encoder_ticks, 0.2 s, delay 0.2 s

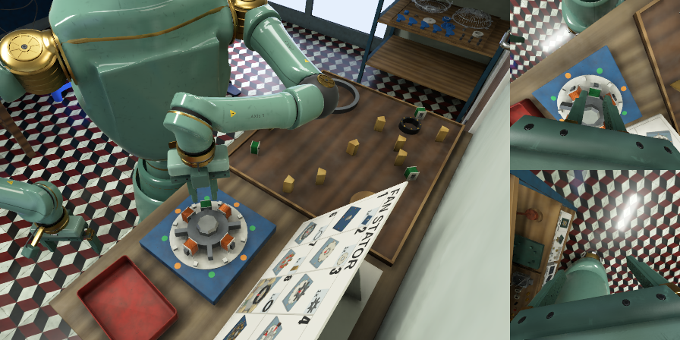R joints 75 83 -122 133 -158 63 -99, 247 -350 664, 0 0 -100, -50 -87 0, 110. L joints 92 6 -75 101 130 -133 -59, 431 -31 910, 0 0 -100, 34 94 0, 30. Torso joints 225. Base. Camera 863 -155 1491, -57 33 -75, 48 88 1
2907,2990,663,3562,252,2768,926,110,3093,2122,1189,3196,3525,537,1372,30,225,0,0,2048

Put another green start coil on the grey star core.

2907,2990,663,3562,252,2768,927,110,3110,2188,1177,3256,3535,566,1439,30,225,0,0,2048
